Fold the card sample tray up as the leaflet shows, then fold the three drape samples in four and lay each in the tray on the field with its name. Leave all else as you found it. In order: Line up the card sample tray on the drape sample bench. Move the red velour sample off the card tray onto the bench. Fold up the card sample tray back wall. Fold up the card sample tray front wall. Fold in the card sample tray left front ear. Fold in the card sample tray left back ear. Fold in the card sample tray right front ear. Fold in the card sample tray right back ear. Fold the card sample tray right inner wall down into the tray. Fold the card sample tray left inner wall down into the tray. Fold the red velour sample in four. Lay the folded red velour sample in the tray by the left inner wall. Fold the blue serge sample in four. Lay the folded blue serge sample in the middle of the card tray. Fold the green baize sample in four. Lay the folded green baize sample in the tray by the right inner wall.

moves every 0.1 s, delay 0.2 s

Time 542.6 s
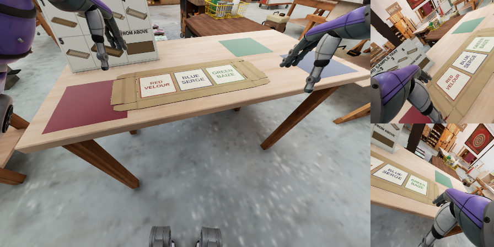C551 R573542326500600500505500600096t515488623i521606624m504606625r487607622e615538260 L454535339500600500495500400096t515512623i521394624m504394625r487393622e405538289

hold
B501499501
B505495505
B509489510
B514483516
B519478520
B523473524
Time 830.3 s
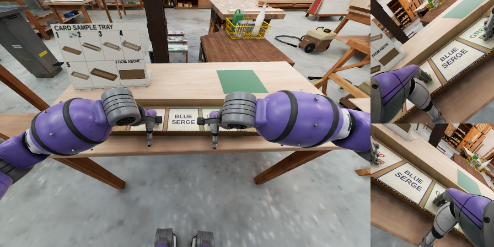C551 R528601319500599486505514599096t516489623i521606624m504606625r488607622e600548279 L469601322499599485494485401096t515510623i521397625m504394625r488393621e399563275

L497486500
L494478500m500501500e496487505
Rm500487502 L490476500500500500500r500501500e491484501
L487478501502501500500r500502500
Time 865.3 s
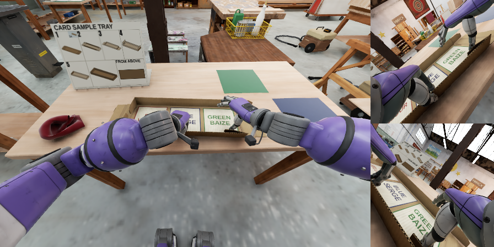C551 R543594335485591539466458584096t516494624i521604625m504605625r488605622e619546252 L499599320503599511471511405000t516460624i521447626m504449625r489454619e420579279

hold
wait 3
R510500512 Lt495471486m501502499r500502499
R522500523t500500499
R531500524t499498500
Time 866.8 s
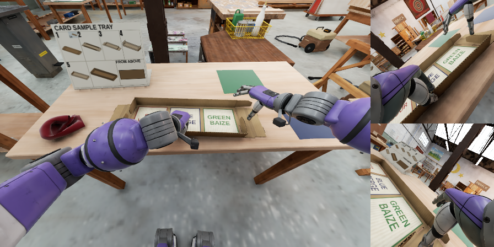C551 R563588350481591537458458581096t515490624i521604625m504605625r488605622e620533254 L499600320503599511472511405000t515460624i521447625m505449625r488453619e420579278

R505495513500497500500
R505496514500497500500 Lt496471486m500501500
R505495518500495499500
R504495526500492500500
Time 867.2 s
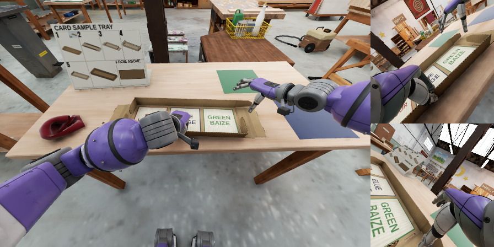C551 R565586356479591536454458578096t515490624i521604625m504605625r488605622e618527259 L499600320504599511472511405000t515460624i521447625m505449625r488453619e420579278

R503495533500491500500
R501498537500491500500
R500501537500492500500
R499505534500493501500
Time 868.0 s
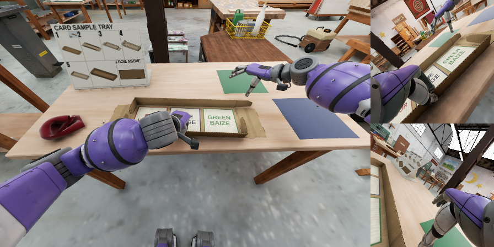C551 R566586379472591531439458567096t515490624i521604625m504605625r488605622e603543277 L499599320503599511472511405000t515460624i521447626m505448625r488453619e420579278

R500519501
R500511501
hold
hold
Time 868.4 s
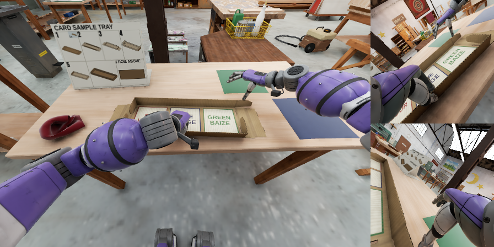C551 R565594379472591531439458567096t515490624i521604625m504605625r488605622e601546278 L499600320504599511472511405000t515460624i521447626m505448625r488453619e420579278

hold
R505500492500504500500
R510500483500508500500
R511500476500510500500
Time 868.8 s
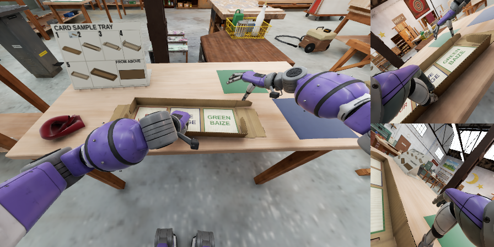C551 R566594379472591531439458567096t515490624i521604625m504605625r488605622e601546278 L499600320504599511472511405000t515460624i521447626m505448625r488453619e420579278

R505500475500510500500
R498500476499510499500t500499500
R492501478499510500500 Lt497471486m500502499
R484501484500507501500
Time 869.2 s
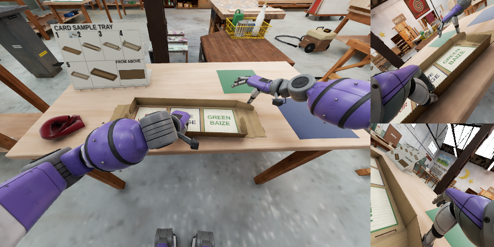C551 R569594368478591535451459577096t515491624i521604625m504605625r488605622e613539266 L499600320504599511472511405000t515460624i521447626m505448625r488453619e419579278

R487502489500505501500
R494500492500504501500e491459512
R497500493499505500500t501499500e494474506
R493502493499505500500e495485505
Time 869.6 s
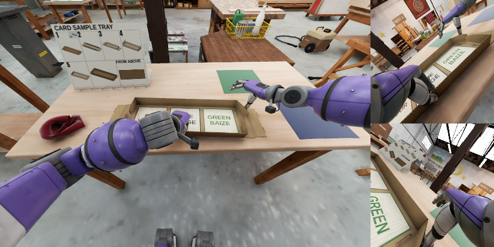C551 R564594363480590538458457580096t515489623i521604625m504605625r488605622e612522269 L499600320504599511472511405000t515460624i521447626m504449625r488453619e420579278

R486504494499506499500e489483511 Le499501499
R479502496499506499500e484483516
R476502499499504499500
R475501504t501501500
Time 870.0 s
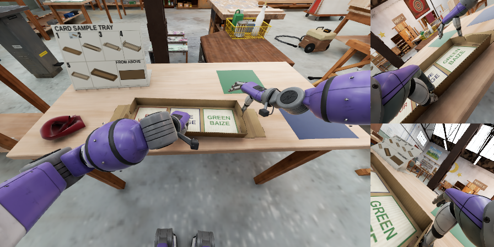C551 R560595361483590539464457583096t515488623i521604625m504605625r488605622e610517272 L499600321503599511472511405000t515460624i521447626m504449625r488453619e419579278

R476500509
R477499514
R480500518
R483500519t500502501
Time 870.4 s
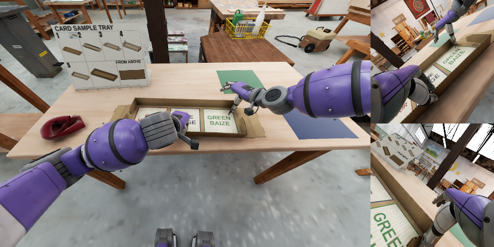C551 R549595363484591539466458584096t515489623i521604625m504605625r488605622e600513281 L499600321503599511472511405000t515460624i521447626m504449625r488453619e419579278

R490501513
hold
R499500501
hold
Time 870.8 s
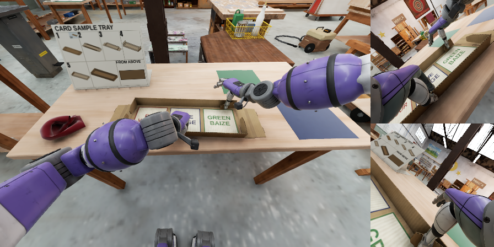C551 R545595369484591539466458584096t515490624i521604625m504605625r488605622e595513285 L499600321503599511472511405000t515460624i521447626m504449625r488453619e419579278

hold
Rt499500500
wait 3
Rt501500500
hold
hold
Lt498472486
hold
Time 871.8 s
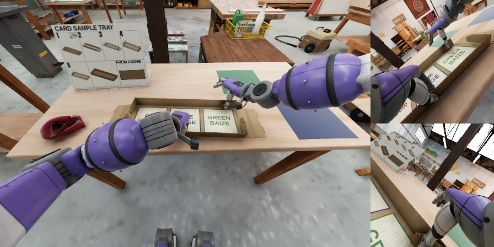C551 R544595369484591539466458584096t515489623i521604625m504605625r488605622e595513285 L499600321503599511472511405000t515460624i521447626m504449625r488453619e419579278

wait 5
R510500489
R520498479
R528492479t499500500
R529485485e528497471
R521475492e522493473
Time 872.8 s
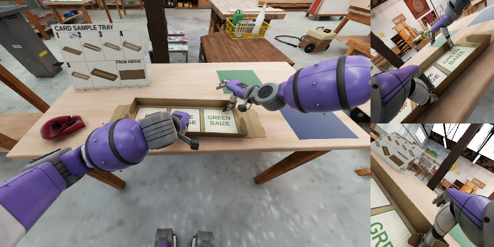C551 R549594363484591539466458584096t516489624i521604625m504605625r488605622e602511279 L499600321503599511472511405000t515460624i521447626m504449625r488453619e419579278

R516470495500499500500e517491476
R517478490499495499500e518495474
R524490483498491499500
R528500477497488499500
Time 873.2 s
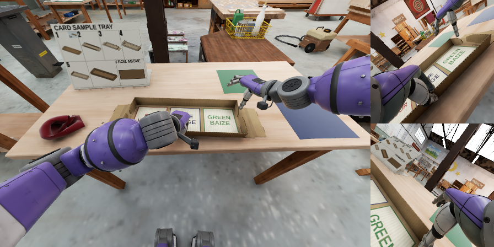C551 R558583359484591539465458584096t515489623i521604625m504605625r488605622e611508268 L499599320504599511472511405000t515460624i521447626m504449625r488453619e420579278

R529503476496488498500
R529503477496487498500e519518468
R529502477497487498500e517524468
R531503476497488498500e515525470
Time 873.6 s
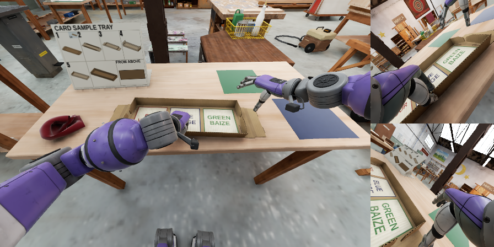C551 R568582350481592533452462579096t515489623i521604625m504605625r488605622e617512258 L499600321503599511472511405000t515460624i521447626m504449625r488453619e419579278

R530503476496488498500e511523473 Le500501499
R530502477497487498500e507518478
R530505477497488498500e505514483 Le500503499
R530507480497488498500e502510489
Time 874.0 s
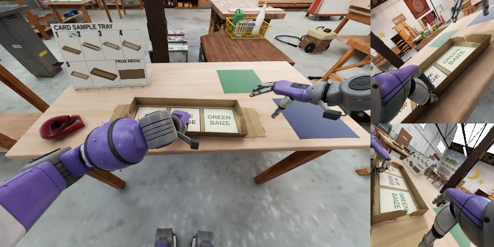C551 R581583338478594525436467569096t515489623i521604625m504605625r488605622e624524243 L499600320504599511472511405000t515460624i521447625m504449625r488453619e419579279

R531510482497488498500e501507495 Le500501498
R531513484498488498500
R530514485498489498500
R530515485498489498500
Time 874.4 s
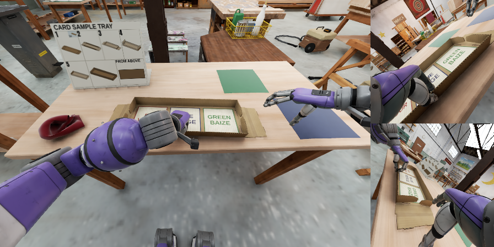C551 R594586329477596518424471558096t515489623i521604625m504605625r488605622e625527239 L499599320504599511472511405000t515460624i521447626m504449625r488453619e420579278

R529515485498489498500
R518510490499493499500
hold
R500500501
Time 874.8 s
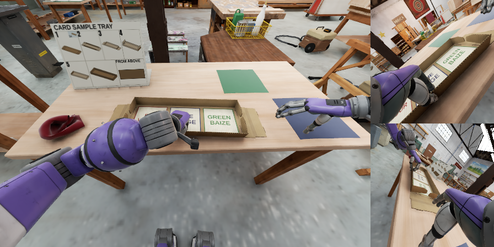C551 R606592322477597512415474546096t515489623i521604625m504605625r488605622e624528241 L499599320504599511472511405000t515460624i521447625m504449625r488453619e420579278

hold
Rt514492497i501509496m500508499r499509497
Rt513483493m501514497r498513495
Rt512480490i501510496m501514496r498513495
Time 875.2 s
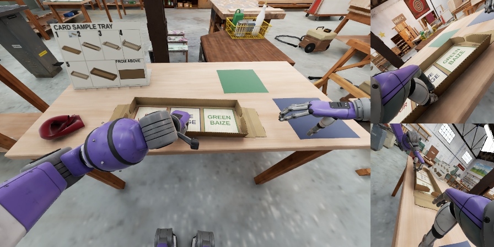C551 R606592322477597512415474545096t515489623i521604625m504605625r488605622e624528242 L499599320504599511472511405000t515460624i521447626m504449625r488453619e420579278

Rt511486491i501512494m500512496r499512494
Rt513493494i501510495m500508498r499509495
Rt512498496i501507496m500506499r500507497
Rt510499497i501505496m500505499 Lt499472487
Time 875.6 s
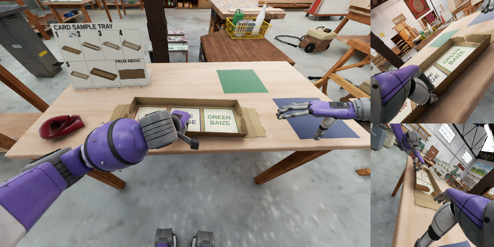C551 R606592322477597512415474546096t533469613i523620618m504622621r486623615e624528242 L499599320504599511472511405000t515460624i521447626m504449625r488453619e420579278

Rt510499496m500505498
Ri500503498m500505499
Rt507500498i500505497m500503499
Rt506500499
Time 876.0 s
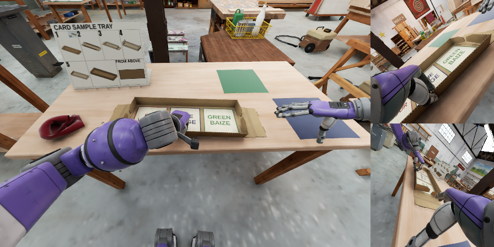C551 R606592322477597512415474546096t548468609i523623615m504630619r485628613e624528242 L499599320504599511472511405000t515460624i521447625m504449625r488453619e420579278

Rt507500498i500501499
Rt511499494
R500501500t513496491i500501499 L500505500
R501504499500499500500t512498492i500503498 L500501500
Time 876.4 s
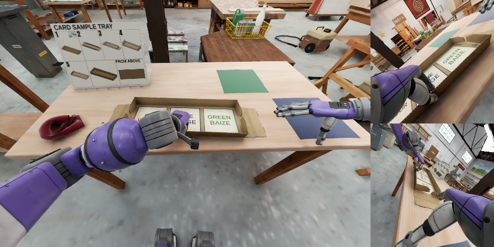C551 R606592322477597512415474546096t557473610i523625614m504632618r485628613e624528242 L499599320504599511472511405000t515460624i521447625m504449625r488453619e420579278

R502507498t511500492 L499496501498501501500
R502508498500499500500t513500490 L500492502497501500500
R502507498500499500500i501500500 L501488503496500500500
R502506498500498500500t507501495 L501488504496500500500
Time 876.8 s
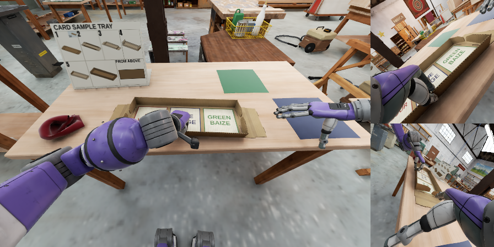C551 R607594321477597512414474545096t573471599i523627613m504632618r485628613e624528242 L499598320503600509471510405000t515460624i521447626m504448625r488453620e420578279

R502507498t507502495 L500488504496500500500
R502507498500499500500t508502494 L500488505496500500500
R502507497500499500500t508502494 L500487505496500501500e504490510
R502506497t508503493i499500500 L500487505496500501500
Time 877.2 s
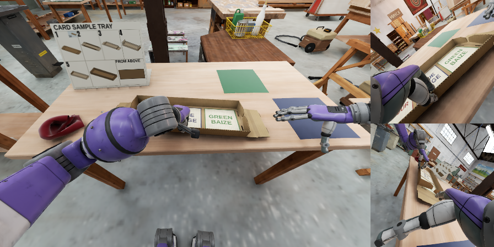C551 R607596320477597511414474543096t585473591i524626613m504632618r485628613e624529243 L499593321503600503471504404000t515460624i521447625m504448625r488452620e422576283

R502507497500499500500t510503490 L500488505496500500500
R502507498500499500500t509502490 L500489505496500500500t499473487r500504497
R501506498500498500500t507502491 L500489505497500500500
Rt508502488 L500493503498501500500
